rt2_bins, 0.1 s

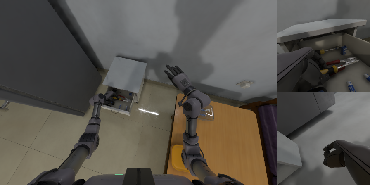R 528 -212 389, 67 16 -73, 56 54 63, 25, tips 28 82 92, 26 108 124, 5 135 117, -16 106 122, -40 102 103. L 502 228 36, -12 -44 -89, -97 25 0, 15, tips 15 -31 124, 22 -59 124, 5 -63 126, -12 -43 55, -28 -41 51. Base. Head 0 69. Camera 216 0 927, 36 0 -93, 0 -100 0

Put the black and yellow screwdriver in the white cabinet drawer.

0 128 128 128 128 128 128 196 128 128 128 128 128 128 128 128 128 128 128 128 128 128 128 128 127 128 128 128 128 254 126 140 136 128 122 131 128 121 132 128 128 128 128 128 128 128 128 128 128 128
